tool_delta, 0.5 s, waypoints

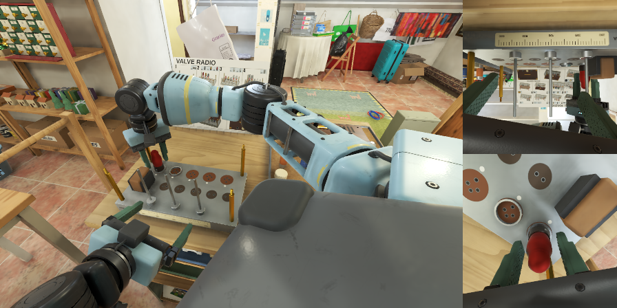R -234 403 450, 0 100 0, -77 0 -64, 46. L -147 368 225, 21 45 87, -92 -20 33, 110. Base. Head -55 40. Camera 1322, 0 64 77, 100 0 0

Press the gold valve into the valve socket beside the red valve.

R508492393 L500500500 B500500500 E500500
